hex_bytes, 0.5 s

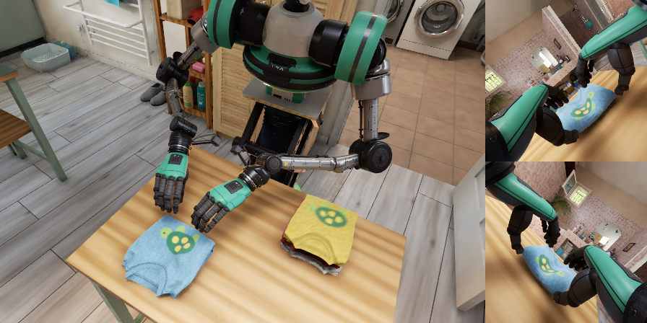R -138 667 505, -4 85 -53, -6 -53 -85, 60, tips 15 9 124, 21 84 125, 4 84 125, -13 85 121, -28 86 109. L -53 665 453, -40 85 -34, 65 53 54, 60, tips 15 -9 124, 21 -84 126, 4 -84 125, -12 -85 122, -28 -87 109. Base. Camera 745, 4 70 71, 100 -6 0

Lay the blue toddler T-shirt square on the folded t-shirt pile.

7D677893270F7FD7FE7628038777FA8007C87FA8007D17F98007E38008008008007A989F92E8D68077FD7207FF7D88008018108008008167FF7FF81A800805816800800800800
